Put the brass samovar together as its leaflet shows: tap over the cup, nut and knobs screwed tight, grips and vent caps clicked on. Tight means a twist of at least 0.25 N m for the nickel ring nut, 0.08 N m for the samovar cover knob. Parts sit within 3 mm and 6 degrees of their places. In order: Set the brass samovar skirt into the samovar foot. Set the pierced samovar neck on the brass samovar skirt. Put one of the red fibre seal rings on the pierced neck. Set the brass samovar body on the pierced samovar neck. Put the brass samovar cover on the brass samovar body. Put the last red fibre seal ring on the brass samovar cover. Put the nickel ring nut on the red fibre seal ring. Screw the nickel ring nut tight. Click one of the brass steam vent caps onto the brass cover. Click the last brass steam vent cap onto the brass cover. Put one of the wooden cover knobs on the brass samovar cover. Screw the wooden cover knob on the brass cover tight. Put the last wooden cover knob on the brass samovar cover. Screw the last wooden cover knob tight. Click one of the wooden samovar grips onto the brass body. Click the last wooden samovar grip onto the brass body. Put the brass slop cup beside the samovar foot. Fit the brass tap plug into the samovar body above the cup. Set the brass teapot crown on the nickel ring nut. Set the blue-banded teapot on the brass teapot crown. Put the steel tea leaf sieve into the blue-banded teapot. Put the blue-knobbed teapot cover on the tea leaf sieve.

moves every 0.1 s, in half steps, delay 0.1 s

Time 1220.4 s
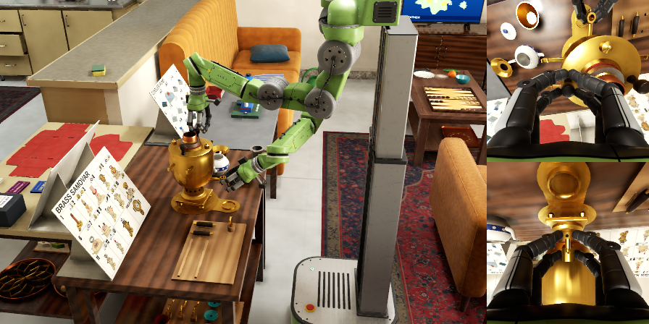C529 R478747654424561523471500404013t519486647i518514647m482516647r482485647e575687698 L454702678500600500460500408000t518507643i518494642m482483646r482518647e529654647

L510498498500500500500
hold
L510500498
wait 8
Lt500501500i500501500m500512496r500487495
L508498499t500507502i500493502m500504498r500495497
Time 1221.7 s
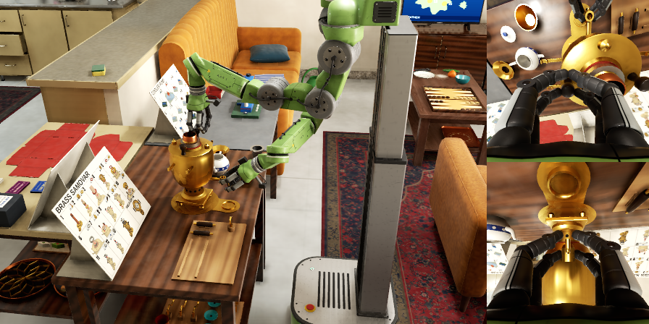C529 R478747654424561523471500404013t519486647i518514647m482516647r482485647e575687698 L454702678500600500460500408000t518507643i518494642m482483646r482518647e529654647

L508494499t500514503i500486504m500496500r500503499
Rr500535479 L508490501500492500500t500514503i500485504m500494501r500505500
L511492506500454500500m500494501r500506501
L512496512500412500500i500495501m500497501r500504501
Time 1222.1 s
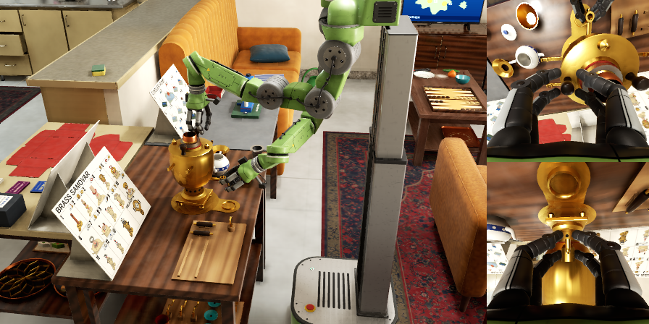C529 R478747654424561523471500404013t519486647i518514647m482515647r482485647e575687698 L454701679500600500474500403027t518522646i518479646m482478647r482522647e529652647

L511498516500394500500m500499500r500501500
L507500515498390500500
L502502514500390500500
L500500514500390500500
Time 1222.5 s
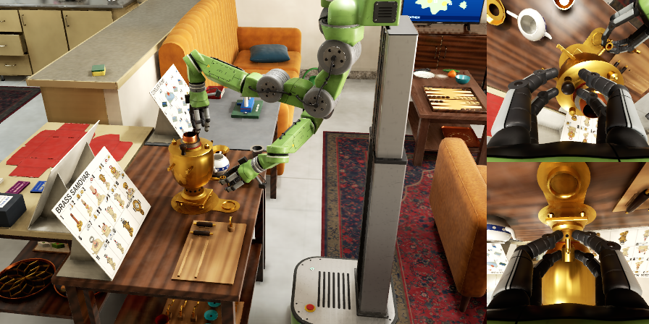C529 R478747654424561523471500404013t519486647i518514647m482516647r482485647e575687698 L453700682501600500553499415030t518523647i518478647m482477647r482523647e528646649

L500500510500392500500
L497498507500392502500
L495498505500390502500
L490494504500390502500
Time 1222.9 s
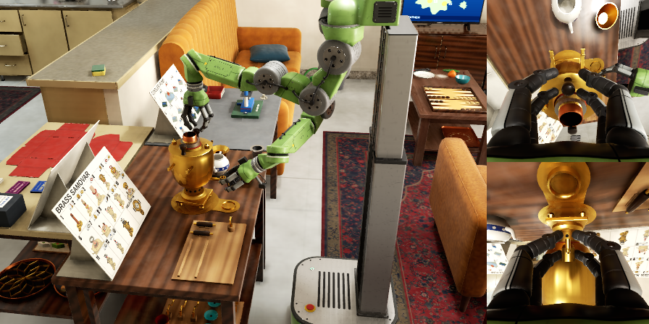C529 R478747654424561523471500404013t519486647i518514647m482516647r482485647e575687698 L451701684502600500598498481030t518523647i518478647m482477647r482523647e526639650

L490488500501392504500
L487482496501392506500
L489480494501390506500
L489476494501398506500t500497500i500503500m500503500r500497500
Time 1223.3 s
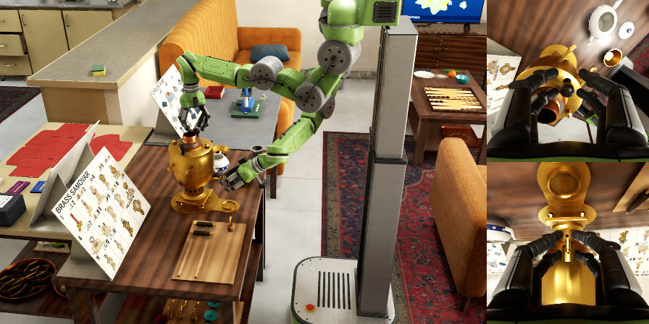C529 R478747654424561523471500404013t519486647i518514647m482516647r482485646e575687698 L448702684502600499580499560030t518523647i518478647m482477647r482523647e523636651

L495480495503436506500t500495500i500505500m500506500r500495500
L498482500503478508500t500495500i500505500r500495500
L500482502t500495500i500505500m500502500r500495500
L503480504t500495500i500505500m500499500r500498500
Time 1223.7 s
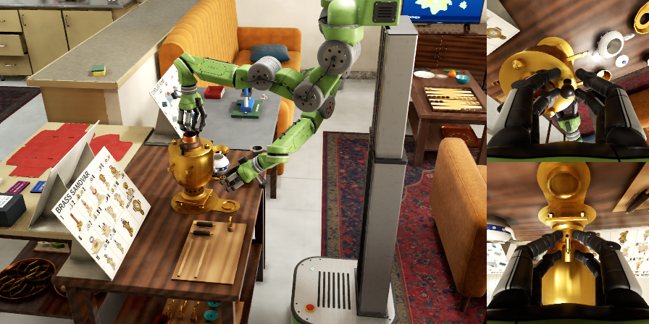C529 R478747654424561523471500404013t519486647i518514647m482516647r482485646e575687698 L447703683503600499560499580019t518517647i518483647m482482647r482519647e522637651

Lt500497499i500504498m500506498r500495498
L503480504505508505500t500496497i500508496m500512496r500490496
Rr500535480 L507484505505546505500t500493496i500512494m500517494r500485494
L514486510505588505500i500509496
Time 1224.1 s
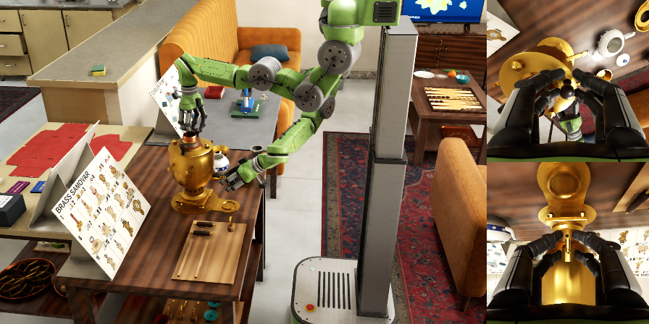C529 R478747654424561523471500404013t519486647i518514647m482516647r482485646e575687698 L447704683503600499571499571004t518511644i518492643m482482646r482517646e522638651

L518486511505608503500i500505498
L520486509505612503500t500499500i500502500
L521486505505612503500
L523486502505612503500
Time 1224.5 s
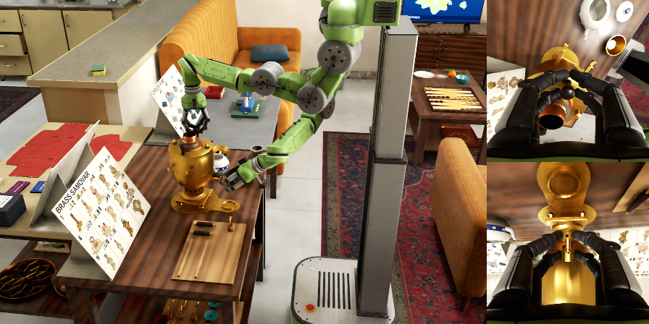C529 R478747654424561523471500404013t519486647i518514647m482516647r482485647e575687698 L450704684502600499600498498000t518509643i518495642m482482646r482517646e525643650

L522486498504612501500
L521488494502612502500
L519490491502610502500
R508498499 L518492489502610502500
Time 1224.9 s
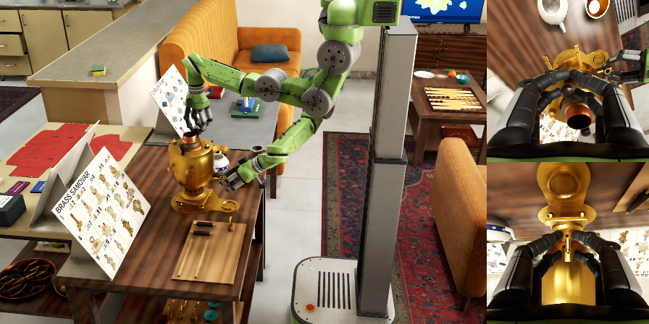C529 R478747654424561523471500404013t519486647i518514647m482515647r482485647e575687698 L453703683501600500565500424000t518509643i518495642m482483646r482518647e528648649

L518496487500610500500
L513496484500610500500
L510496484500610500500
L508496485500602500500
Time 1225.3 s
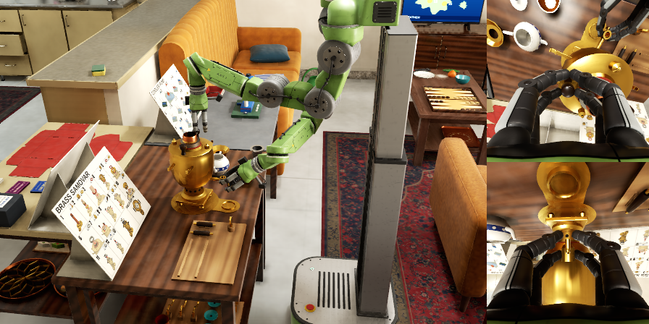C529 R478747654424561523471500404013t519486647i518514647m482516647r482485647e575687698 L454702680501600501488501401000t518509643i518495642m482484646r482518647e529652647

L508498488500564500500
hold
hold
L510498498
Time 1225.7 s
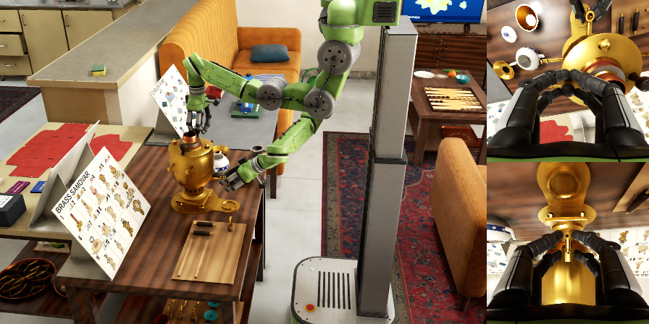C529 R478747654424561523471500404013t519486647i518514647m482516647r482485647e575687698 L454702679501600500460501408000t518509643i518495642m482484646r482518647e529654647

L508500499
L508502499500500502500t500502501i500497501m500509496r500490496
Lt500509502i500488503m500500499r500498499
L510498498t500513503i500483504m500494500r500504500
L510494498500492500500t500511502i500485503m500494500r500505500
L511492504500454500500m500495501r500506500
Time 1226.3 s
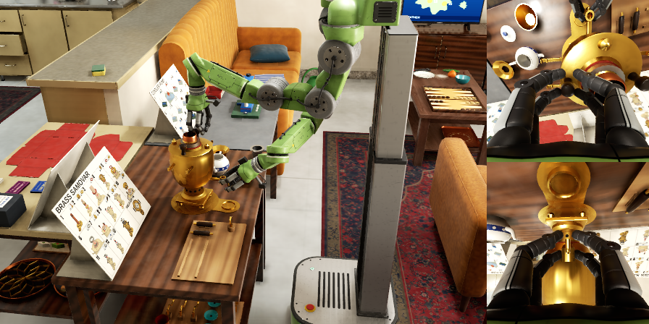C529 R478747654424561523471500404013t519486647i518514647m482515647r482485647e575687698 L454702679500600500461501408021t518519646i518483645m482480646r482519647e529653647

L512494512500412500500m500498500r500506500
L511500514500394500500
L507500515500390500500r500502500
L502500514500390500500r500499500e455472522
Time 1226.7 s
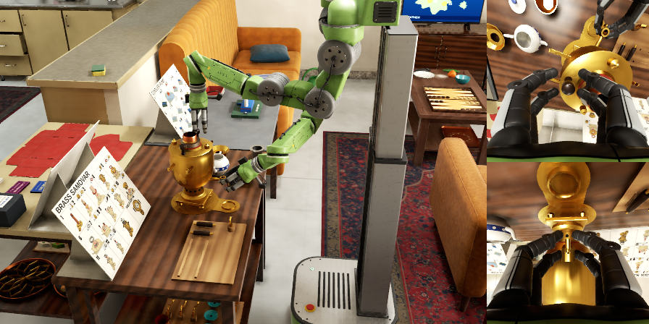C529 R478747654424561523471500404013t519486647i518514647m482516647r482485647e575687698 L454701681500600500524500403030t518523646i518477646m482477646r482525646e529648648

L500500514500390500500e453476522
L500502510500390500500e451482520
L497500509500392500500
L495500505500392500500
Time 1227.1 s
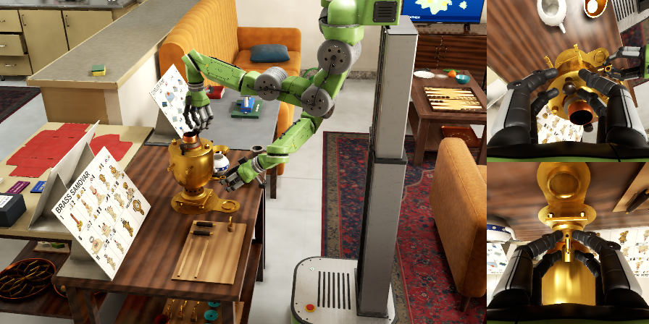C529 R478747654424561523471500404013t519486647i518514647m482515647r482485647e575687698 L452701684501600500588499452030t518523646i518477646m482477646r482523646e526645650

L492496501500390502500
L493496497500390502500
L491490495501392504500
L490484491501390506500
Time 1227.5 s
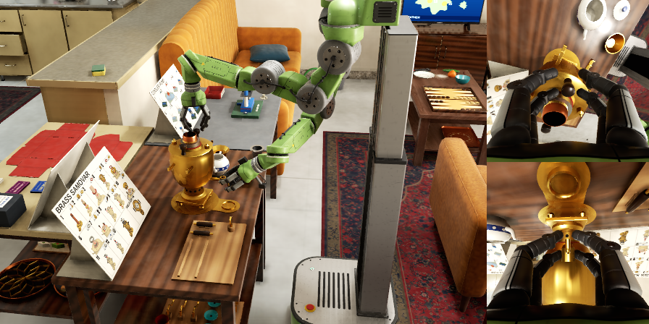C529 R478747654424561523471500404013t519486647i518514647m482516647r482485647e575687698 L449702684502600500595498532030t518523646i518477646m482477646r482523646e524638651

L490482491501398506500t500497500i500502500m500502500r500498500
L495482495503438506500t500495500i500507500m500504500r500492500
L498484500503478508500i500504500m500504500r500496500
L502486502t500495500i500504500m500500501r500495500
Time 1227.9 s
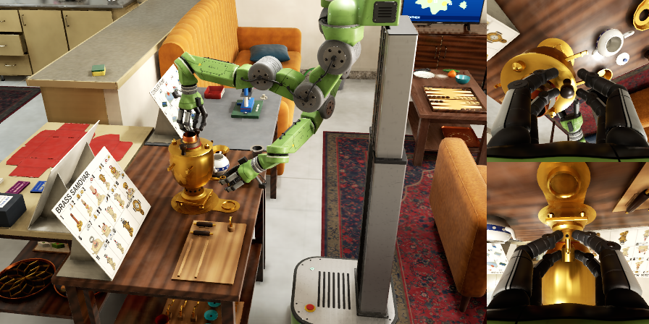C529 R478747654424561523471500404013t519486647i518514647m482516647r482485647e575687698 L447703683502600499561499580023t518519646i518481646m482481646r482519646e522637650

L502484502t500495500i500504500m500498500r500500501
Lm500498500r500501500
L502480500505506505500t500499499i500502499m500503499r500496498
L505482503505526503500t500497498i500506498m500508498r500491497
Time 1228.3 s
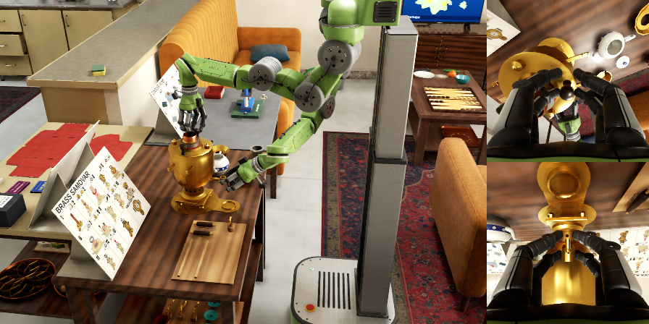C529 R478747654424561523471500404013t519486647i518514647m482516647r482485647e575687698 L447704683502600499560500580014t518514646i518485646m482481646r482519647e522637651

L509484505505550503500t500493497i500510496m500514496r500486495
L511484506505568503500t500493497i500511496m500515495r500485495
L513484508505576505500i500507497
L515484508505582505500
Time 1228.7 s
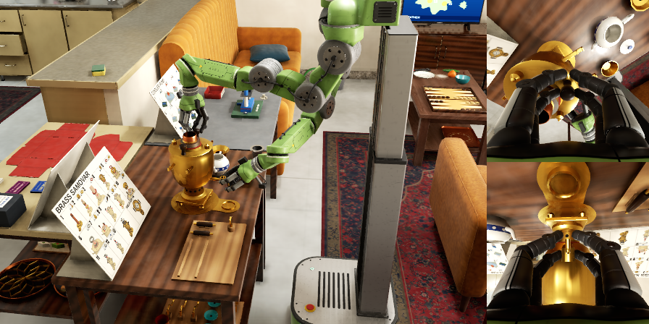C529 R478747654424561523471500404013t519486647i518514647m482516647r482485647e575687698 L448705684503600499586498551000t518508643i518494643m482482646r482517646e523640651

L517484505505588503500i500502499
L517484503503590504500
L516486501503588504500
L518486499503584504500
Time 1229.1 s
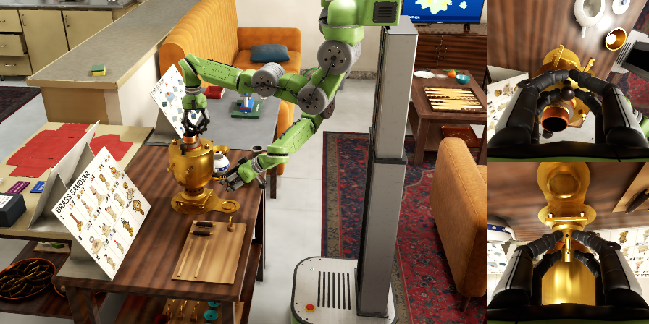C529 R478747654424561523471500404013t519486647i518514647m482515647r482485647e575687698 L451704684502600499599498490000t518508643i518494642m482482646r482517646e526644650

L518486499502580502500
L516488497502572502500r500485494
L513492496502560502500
L512494498500534502500
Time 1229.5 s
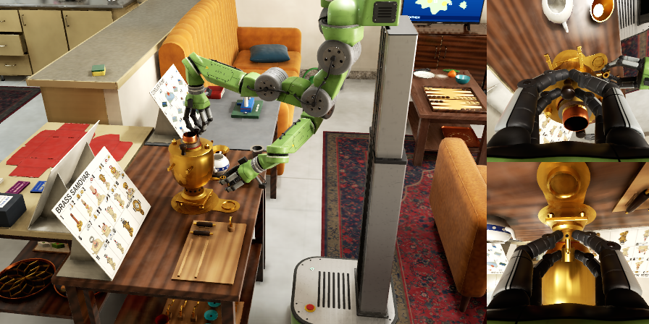C529 R478747654424561523471500404013t519486647i518514647m482515647r482485647e575687698 L453703683501600500578500437000t518508643i518494642m482483646r482518647e528647649

hold
L508496501500502500500
hold
hold
